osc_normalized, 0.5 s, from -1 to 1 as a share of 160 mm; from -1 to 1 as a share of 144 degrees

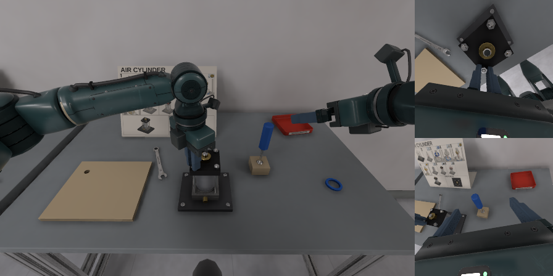R 483 -257 280, 77 28 -57, 34 -94 0, 110. L 439 35 163, 0 0 -100, -77 -63 0, 13. Base. Head 0 38. Camera 116 0 496, 79 0 -62, 0 -100 0

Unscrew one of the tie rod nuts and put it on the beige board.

[0.000, 0.000, 0.000, 0.000, 0.000, 0.000, -1.00, 0.000, 0.000, 0.000, 0.000, 0.000, 0.162, 1.00, 0.000, 0.000, 0.000, 0.000, 0.000]
